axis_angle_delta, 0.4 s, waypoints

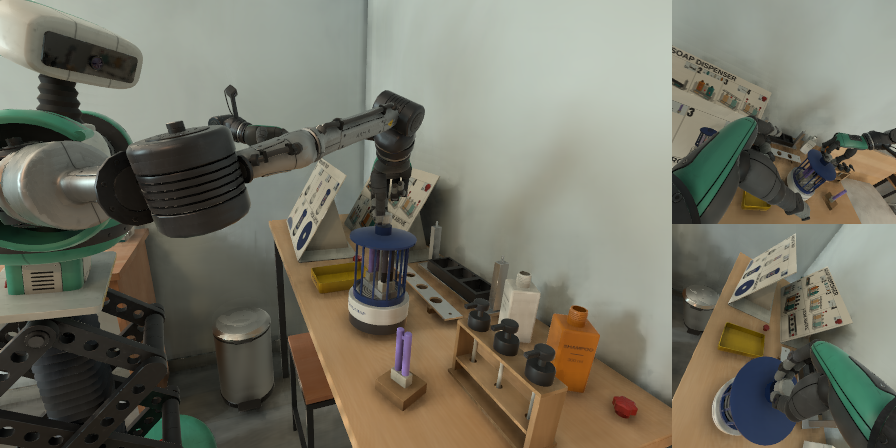R 584 -260 243, -1 -1 -100, 52 85 -1, 18, tips 17 30 124, 23 59 124, 6 67 125, -10 41 58, -21 40 53. L 486 50 352, 5 -93 -37, -100 -5 -2, 72, tips 15 12 123, 15 -106 124, 6 -44 74, -10 -40 67, -21 -39 60. Camera 211 -812 442, 42 85 -31, 90 -44 0

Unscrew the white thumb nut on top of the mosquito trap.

right position: 0.1 0.2 0.0; rotation: 0.03 -0.01 1.00 30.8; gripper: 0.3; thumb: -0.1 1.1 -0.3; index: 0.0 -0.1 0.0; middle: 0.0 -0.7 -0.2; ring: 0.0 0.1 -0.2; little: 0.0 0.1 -0.1
left position: 0.1 0.0 0.0; rotation: -0.87 0.26 -0.43 0.1; gripper: 7.2; thumb: 0.0 0.0 0.0; index: 0.0 0.0 0.0; middle: 0.0 0.0 0.0; ring: 0.0 0.0 0.0; little: 0.0 0.0 0.1
